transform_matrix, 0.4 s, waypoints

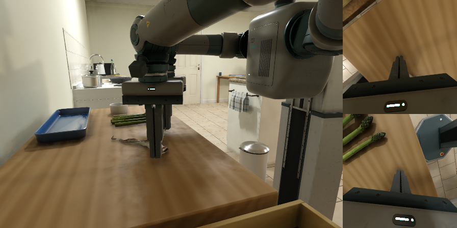R 488 73 27, 0 0 -100, -91 41 0, 2. L 532 295 32, 0 0 -100, 98 -18 0, 2. Base. Camera 539 742 235, -10 -96 -24, -99 11 -2
right matrix: -0.407 -0.913 -0.001 0.488 -0.913 0.407 0.001 0.073 -0.001 0.001 -1.000 0.027; gripper: 0.002
left matrix: 0.179 0.984 -0.001 0.532 0.984 -0.179 -0.002 0.295 -0.003 0.000 -1.000 0.032; gripper: 0.002
base: 0.000 0.000 0.000

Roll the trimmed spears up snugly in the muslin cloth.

right matrix: -0.406 -0.914 -0.001 0.488 -0.914 0.406 0.001 0.073 -0.001 0.001 -1.000 0.027; gripper: 0.003
left matrix: 0.179 0.984 -0.001 0.534 0.984 -0.179 -0.002 0.306 -0.002 0.000 -1.000 0.033; gripper: 0.003
